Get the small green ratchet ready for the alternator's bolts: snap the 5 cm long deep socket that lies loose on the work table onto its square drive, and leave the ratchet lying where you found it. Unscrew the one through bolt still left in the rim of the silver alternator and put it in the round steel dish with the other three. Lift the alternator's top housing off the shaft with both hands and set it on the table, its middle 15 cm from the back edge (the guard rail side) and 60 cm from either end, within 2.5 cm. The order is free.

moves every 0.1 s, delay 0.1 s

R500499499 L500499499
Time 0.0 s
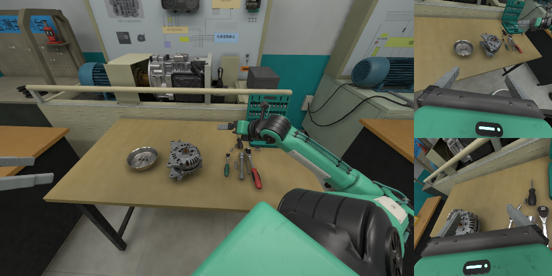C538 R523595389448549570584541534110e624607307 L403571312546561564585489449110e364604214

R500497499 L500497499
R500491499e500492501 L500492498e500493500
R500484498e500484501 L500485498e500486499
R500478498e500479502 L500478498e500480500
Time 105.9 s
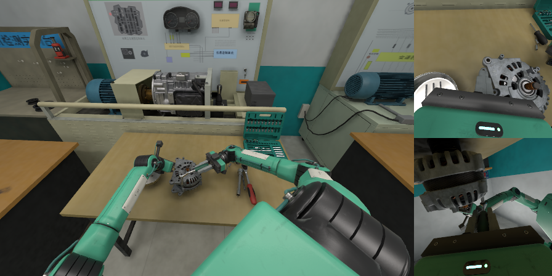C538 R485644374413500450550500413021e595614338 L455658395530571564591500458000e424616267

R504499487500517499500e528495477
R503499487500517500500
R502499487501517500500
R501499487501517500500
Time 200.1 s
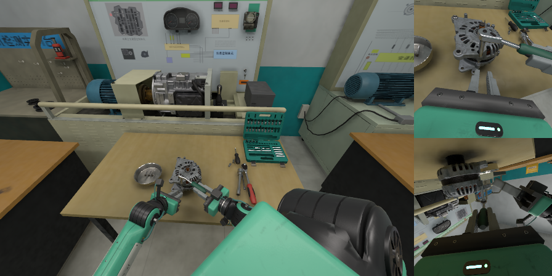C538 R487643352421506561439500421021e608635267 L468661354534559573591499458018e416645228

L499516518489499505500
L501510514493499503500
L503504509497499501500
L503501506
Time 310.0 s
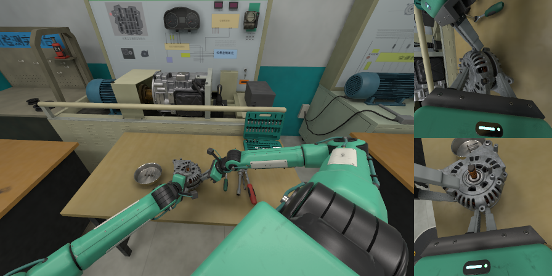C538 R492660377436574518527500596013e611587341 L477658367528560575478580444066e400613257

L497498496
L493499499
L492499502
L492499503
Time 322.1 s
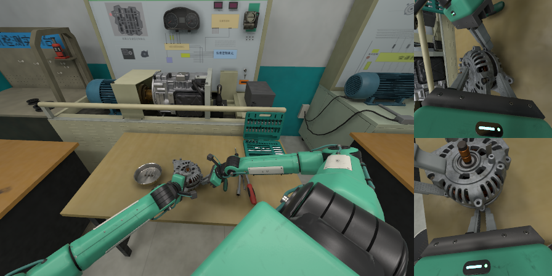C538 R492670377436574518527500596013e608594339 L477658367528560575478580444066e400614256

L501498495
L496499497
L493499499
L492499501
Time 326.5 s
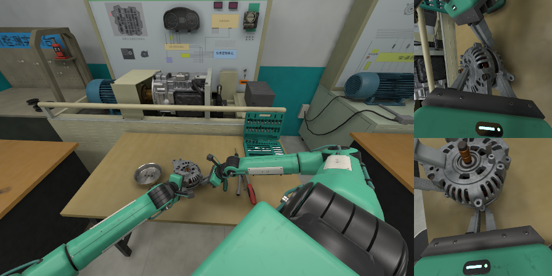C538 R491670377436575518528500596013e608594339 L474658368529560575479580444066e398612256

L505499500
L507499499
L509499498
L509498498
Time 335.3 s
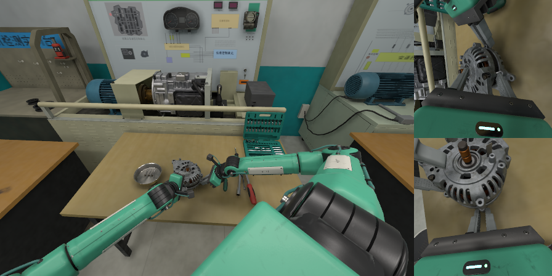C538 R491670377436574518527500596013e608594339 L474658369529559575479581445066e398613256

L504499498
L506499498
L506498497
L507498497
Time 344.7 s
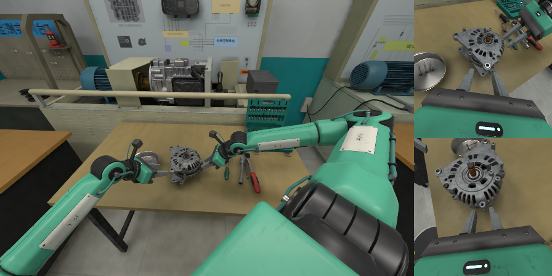C538 R494634376436575518527500596030e614562343 L454623357548567557577499436043e386611247

R500499499e500506500 Le499508504
Re500506500 L500500498e499506503
R500500498 Le500504503
hold
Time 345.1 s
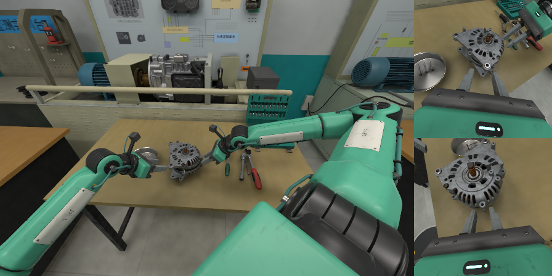C538 R494629376436575518527500596030e614557342 L454618357548567557577499436043e385608248

hold
R500499499
hold
hold
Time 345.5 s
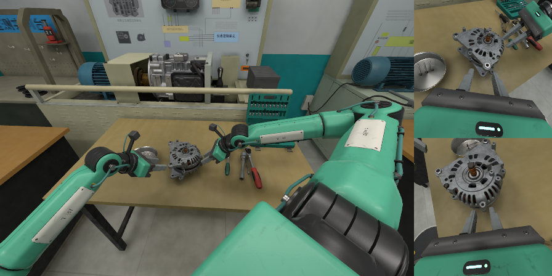C538 R494628376436575518527500596030e614557342 L454617357548567557577499436043e385608248

R498499500500501501497 L507508501501500500492
R496499501 L514516503
R495499501500500500507 L514517504
R495499501500500500500 L510512504
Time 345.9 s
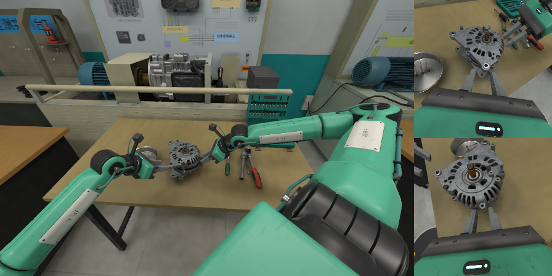C538 R493628377435574519528500596027e614559343 L457621358548567557577500436035e387610249

L507509505
L505507504
L503504502
hold
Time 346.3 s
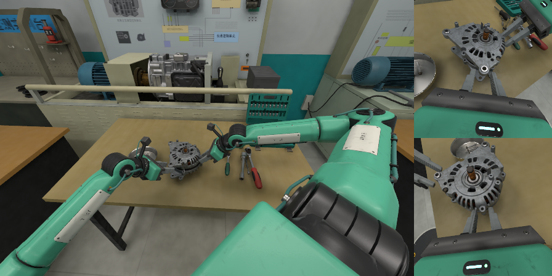C538 R492628377435574518528500596027e614562343 L461626361548567557577500436035e391612250

hold
hold
L501501500
R500499499500500500473 L502503501500500500464
L502502500
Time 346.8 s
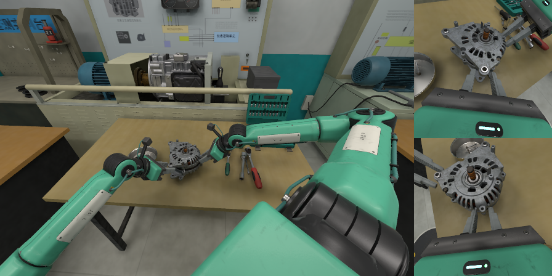C538 R492628377435574518528500596026e614563343 L461627362548567557577500436036e391612250

hold
L506500502
hold
hold
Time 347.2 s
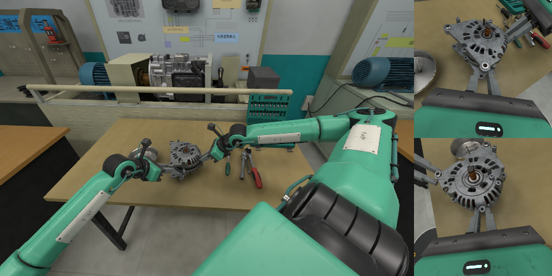C538 R492628378436574518528500596013e614562343 L460627361547567557577500436020e391612251

L508500504
R499500499
hold
hold
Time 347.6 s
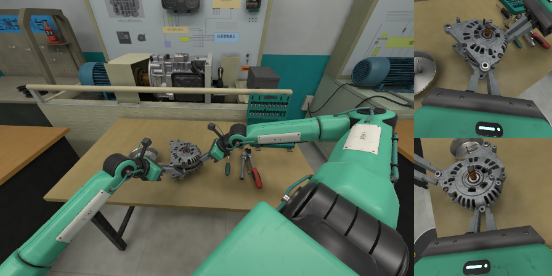C538 R492628378436574518528501596013e614562343 L460627361547567557577500436020e391612251

L508500503501501500521
hold
R500499499
hold
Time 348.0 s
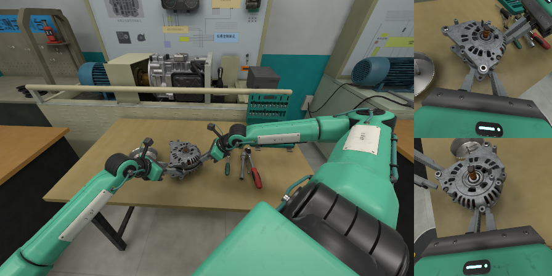C538 R492628377435574518527500596013e614563343 L461627362547567557577500436041e392612251

R501499499 L501499499
hold
L502499500
R500499499
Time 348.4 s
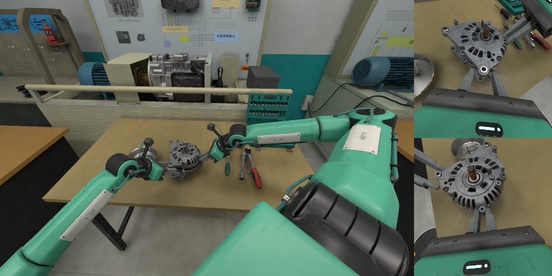C538 R492628377435574518527500596013e614562343 L462628362547567557577500436041e392612251

hold
hold
L501498499500501499496
hold
L502499499500501500496
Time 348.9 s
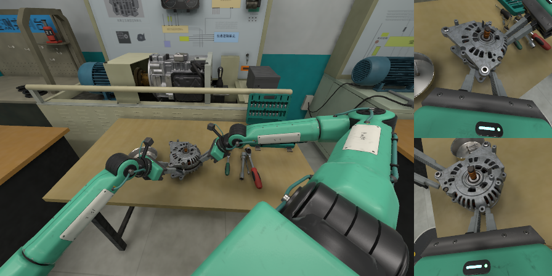C538 R492628377435574518527500596013e614562343 L461627362548567557577500436037e392612251

hold
L503499498501500500496
hold
L503499498500501499496
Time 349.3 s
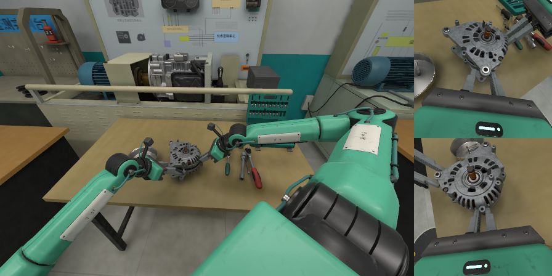C538 R492628377435574518527500596013e614562343 L461628362547567558577501437033e392612251

hold
L503499498500501500496
L503499499500501500505
hold
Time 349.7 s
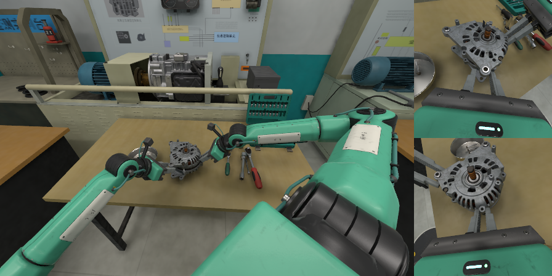C538 R492628377435574518527500596013e614562343 L461628362547567558577500437032e392612251

L504498499
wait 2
R499497498 L504497499
R499496498 L504495499
R499494498 L504493499
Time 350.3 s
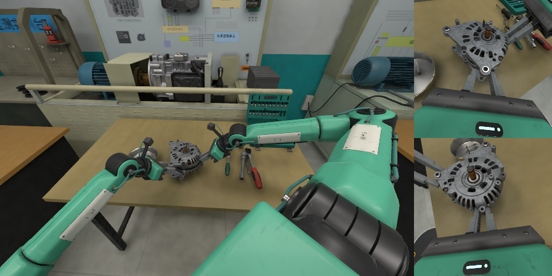C538 R492628377436575518528501596013e614562343 L461627362547568557577500437031e392612251

R499493499 L504493499
L504494499
hold
L504497499501502499505
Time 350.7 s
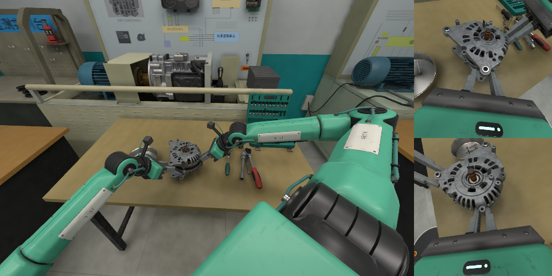C538 R492627377436575518528501596013e614561343 L461626362547568557577500437031e392611251

L504497499
hold
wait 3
R499494499 L504493499
R499490499 L504490499
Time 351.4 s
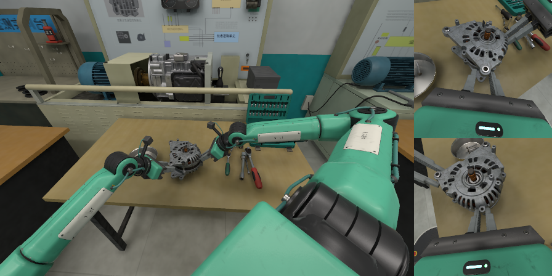C538 R492627377436575517528501596013e614561343 L461626362547567557577500436031e392611251

R499488499 L504488499
R499489499 L504489499
R498492498 L504492499501501500505
L504495498
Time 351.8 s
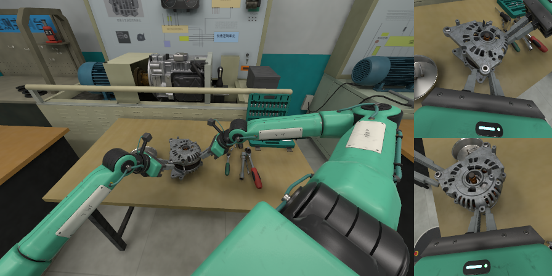C538 R492623377436575518528501596013e614558342 L461623362547568557577500436029e391609252

hold
R497497498
hold
L504497499501502499505
hold
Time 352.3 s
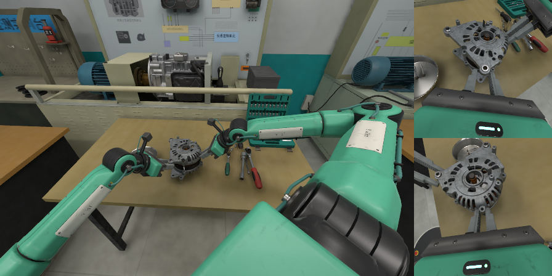C538 R492623377436575518528501596013e614558342 L461622362546568557577500437028e391609252

L504497499501501499500
L504497499501501499505
R497497497
hold
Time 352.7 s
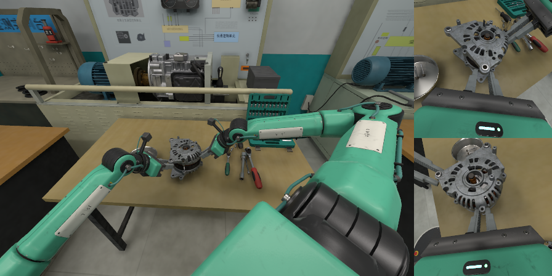C538 R493623378436575518528501596013e614558342 L461622362547568557577500436025e391609252

L505497499501501499505
R496494496 L505494499
R494490495 L506490499
R494485495 L506484499
R493480495 L508480500
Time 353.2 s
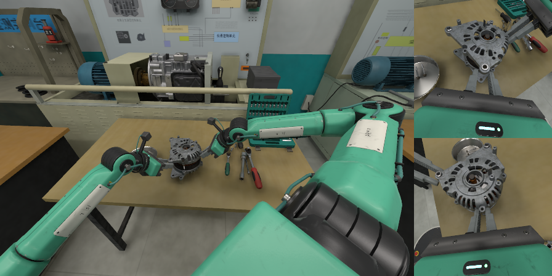C538 R492622377437575518529501596013e614557342 L460621362546568557577501437024e390609252

R494476496 L508476500
R494473496 L509473500
R494472495 L509471500
R494472495 L509472499
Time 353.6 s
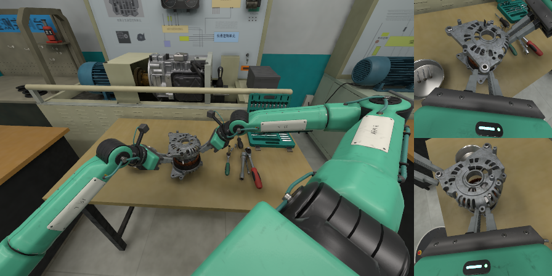C538 R492613377437575518529501596013e614552341 L460612362546568557578501437024e389604254

R494476495 L509476499
R495482495 L510483499
R495489496 L510489500
R494494496
